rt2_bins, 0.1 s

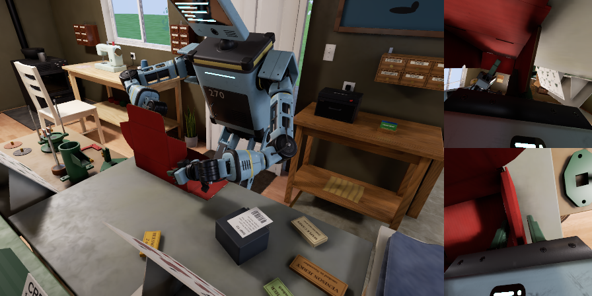R 482 -157 836, 34 0 -94, 0 -100 0, 38. L 558 63 860, 0 -91 -42, 100 1 -2, 2. Base. Camera 1112 695 1424, -72 -50 -48, -58 81 2

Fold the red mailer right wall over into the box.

0 128 128 128 128 128 128 174 128 128 128 128 128 128 254 128 128 128
